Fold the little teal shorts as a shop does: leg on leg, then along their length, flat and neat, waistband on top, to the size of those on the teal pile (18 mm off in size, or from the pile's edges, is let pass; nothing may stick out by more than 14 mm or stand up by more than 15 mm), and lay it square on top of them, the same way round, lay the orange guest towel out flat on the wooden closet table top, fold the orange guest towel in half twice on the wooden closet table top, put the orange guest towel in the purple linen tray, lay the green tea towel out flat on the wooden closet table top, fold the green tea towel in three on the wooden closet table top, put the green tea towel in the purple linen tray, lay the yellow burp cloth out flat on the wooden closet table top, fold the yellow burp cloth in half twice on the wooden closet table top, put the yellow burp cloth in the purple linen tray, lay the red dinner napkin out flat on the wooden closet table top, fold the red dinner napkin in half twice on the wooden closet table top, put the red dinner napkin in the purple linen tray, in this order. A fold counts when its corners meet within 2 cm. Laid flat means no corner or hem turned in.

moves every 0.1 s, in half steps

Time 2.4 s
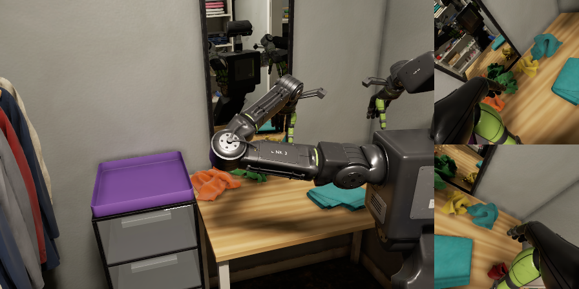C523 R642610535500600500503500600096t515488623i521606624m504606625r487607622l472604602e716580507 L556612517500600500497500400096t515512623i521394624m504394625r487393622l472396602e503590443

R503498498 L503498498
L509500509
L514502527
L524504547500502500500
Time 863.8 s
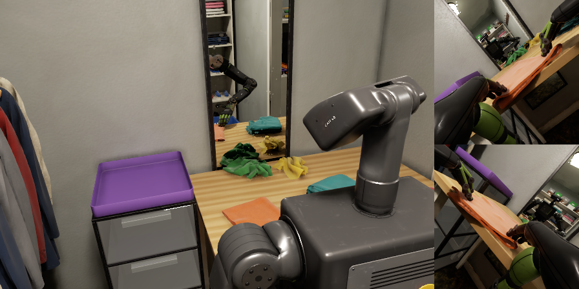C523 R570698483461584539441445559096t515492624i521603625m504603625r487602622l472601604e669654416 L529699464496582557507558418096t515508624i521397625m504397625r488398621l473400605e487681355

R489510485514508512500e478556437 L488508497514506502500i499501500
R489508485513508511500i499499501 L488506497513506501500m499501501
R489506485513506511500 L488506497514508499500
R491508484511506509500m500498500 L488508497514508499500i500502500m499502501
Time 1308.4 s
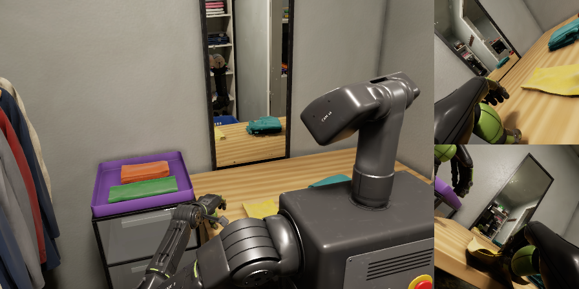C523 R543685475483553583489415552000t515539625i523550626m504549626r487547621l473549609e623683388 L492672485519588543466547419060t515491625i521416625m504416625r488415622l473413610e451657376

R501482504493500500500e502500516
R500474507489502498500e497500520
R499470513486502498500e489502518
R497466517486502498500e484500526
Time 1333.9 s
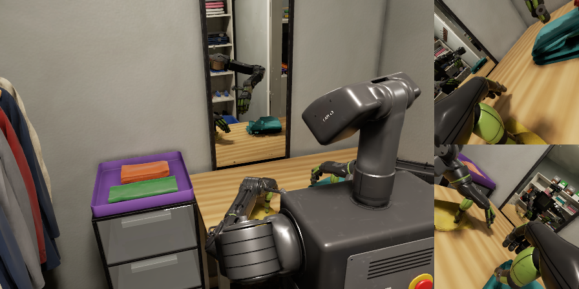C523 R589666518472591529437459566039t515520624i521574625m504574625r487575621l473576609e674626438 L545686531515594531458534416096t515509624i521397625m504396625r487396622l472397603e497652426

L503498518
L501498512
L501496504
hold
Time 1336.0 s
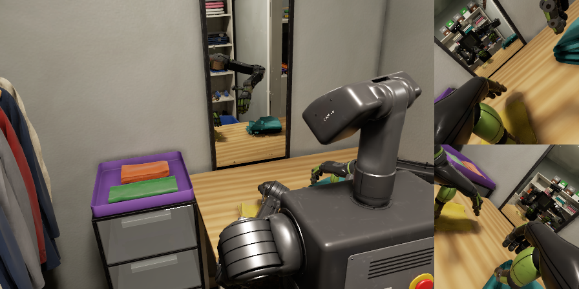C523 R589666518472591529437459566039t515520624i521574625m504574625r487575621l473576609e674626438 L543680513499594535503535406096t515509624i521397625m504396625r487396622l472397603e503666413

L497504485498492501500e500502497
hold
L499498498
hold
hold
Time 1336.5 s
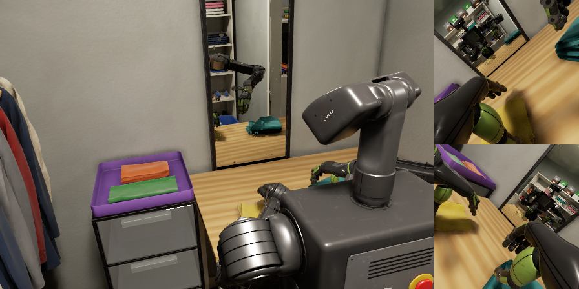C523 R589666518472591529437459566039t515520624i521574625m504574625r487575621l473576609e674626438 L543681512498594534506534406096t515509624i521397625m504396625r487396622l472397603e503667412

hold
L497504502
L493510508
L492514513
L491514514
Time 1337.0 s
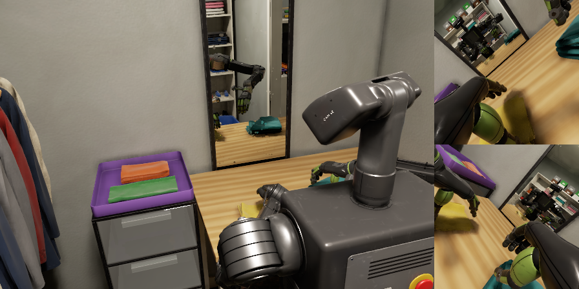C523 R589666518472591529437459566039t515520624i521574625m504574625r487575621l473576609e674626438 L542683514497594534506534406096t515509624i521397625m504396625r487396622l472397603e503666413

L493512515
L495510514
L498506514e498490514
L496502515e493486518
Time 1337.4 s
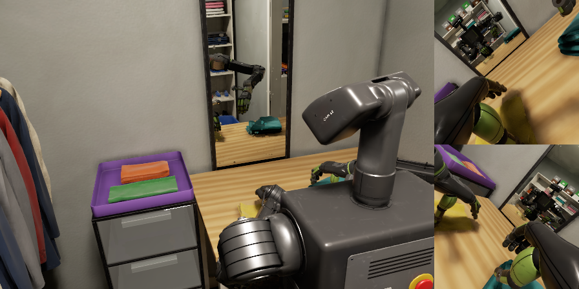C523 R589666518472591529437459566039t515520624i521574625m504574625r487575621l473576609e674626438 L542686517498594534506534406096t515509624i521397625m504396625r487396622l472397603e503665415

L495500516e491484519
L493500515e492484516
L492500516e498486514
L493498515e501488512
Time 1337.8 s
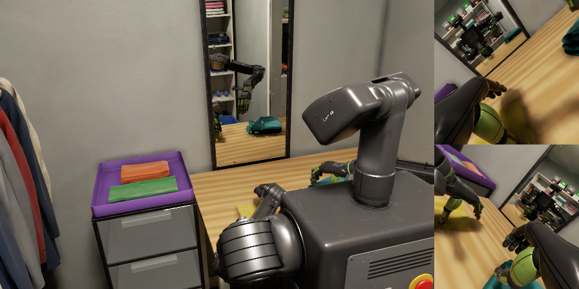C523 R589666518472591529437459566039t515520624i521574625m504574625r487575621l473576609e674626438 L540686521498594534506534406096t515509624i521397625m504396625r487396622l472397603e501662418

L495498511
L498498507
hold
hold
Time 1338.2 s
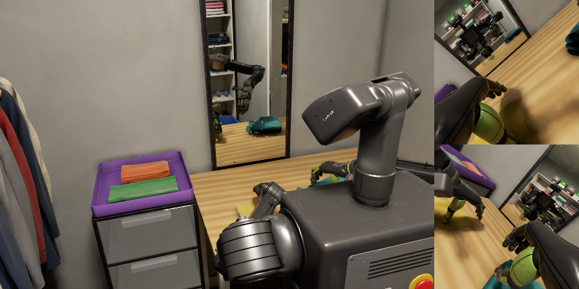C523 R589666518472591529437459566039t515520624i521574625m504574625r487575621l473576609e674626438 L540686523498594534506534406096t515509624i521397625m504396625r487396622l472397603e502661419

hold
L497486500
L497474500
L497470500503498500500
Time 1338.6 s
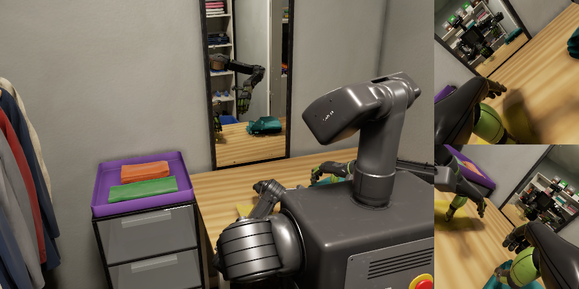C523 R589666518472591529437459566039t515520624i521574625m504574625r487575621l473576609e674626438 L540683524498594534506534406096t515509624i521397625m504396625r487396622l472397603e501660420

L492474496503496500500i500501500m500501500r500501500l500501501
L474484494507490500500
L454496494511482502500t500499501
L445506493511482502500
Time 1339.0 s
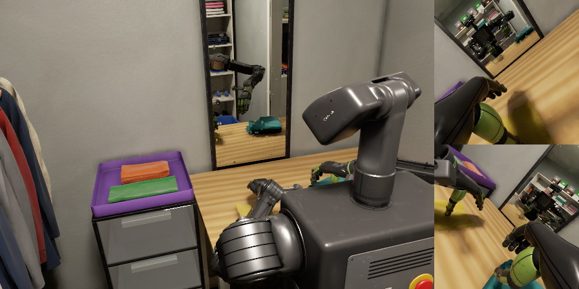C523 R589666518472591529437459566039t515520624i521574625m504574625r487575621l473576609e674626438 L533681523493592539515540409096t515509624i521398625m504397625r487397622l472399604e500662418

L452506493508488501500
L469504495
hold
L499498498500498500500
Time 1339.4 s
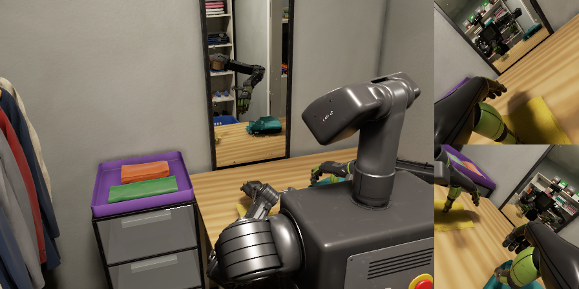C523 R588666518472591529437459566039t515520624i521574625m504574625r487575621l473576609e674626438 L528682523491591541518542411096t515508624i521398625m504397625r487397622l472399604e497664416

hold
hold
hold
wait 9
L499496498494500499500t500498500i500503500m500503500r500503500l500501500
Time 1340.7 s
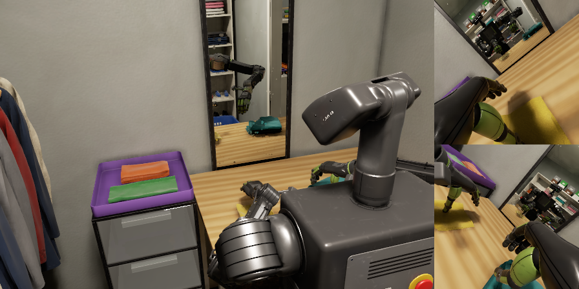C523 R589666518472591529437459566039t515520624i521574625m504574625r487575621l473576609e674626438 L528682523491591541519542411096t515508624i521398625m504397625r487397622l472399604e498664416

L500496497488500497500t500494501i500504501m500501500r500507500l500503502
L500496497478500494500t500496500i500505500m500504500r500503500l500504502
L499498496471500494500t500491500i500511500m500510500r500509500l500505502
L499494498468500494500t500492500m500512500r500505500l500503501
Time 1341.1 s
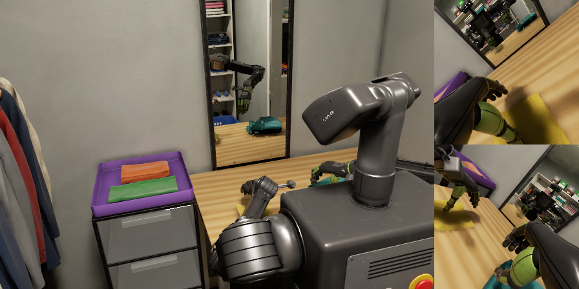C523 R589666518472591529437459566039t515520624i521574625m504574625r487575621l473576609e674626438 L528682522494596527520528406083t515502626i521406626m504403625r487403622l472404607e499660420

L500496500468500494500i500507500m500512500r500511500l500507502e511458539
L501496502468500494500t500495499i500504500m500505500r500510500l500508502e505450541
L500498503471500494500t500492499i500510500m500509500l500510501e501448542
L500500503475500493500t500490500i500505500m500505500e502450536
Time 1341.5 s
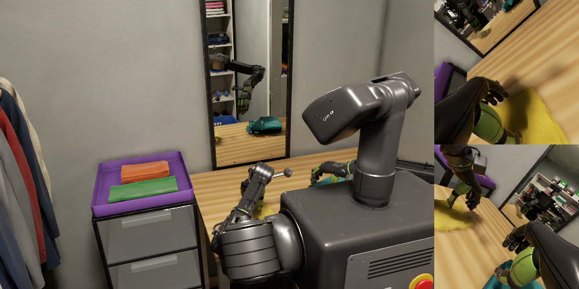C523 R589666518472591529437459566039t515520624i521574625m504574625r487575621l473576609e674627438 L529683522499600504521504402063t515493625i521415626m504414625r487416622l473414609e500650428

L498502504479500495500t500490500i500508500m500510500r500510500l500505500e502452530
L496506508480500497500t500491500i500505500m500505500r500505500l500506500e507450530
L494514509480500497500t500493500i500510500m500510500r500509500l500506500e514450529
L496514508481500494500t500492500i500505500m500505500l500506500e522448526
